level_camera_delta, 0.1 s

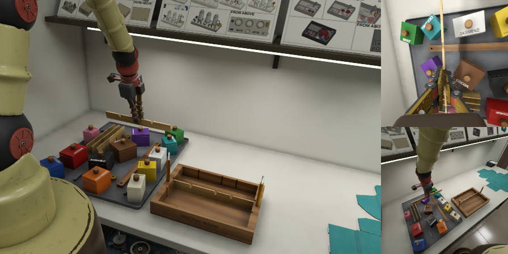R -181 514 1083, 8 96 25, -32 26 -91, 3. Base. Camera 1545, 3 45 89, 100 -6 0

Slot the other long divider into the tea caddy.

R527480462491501503497 B500500500
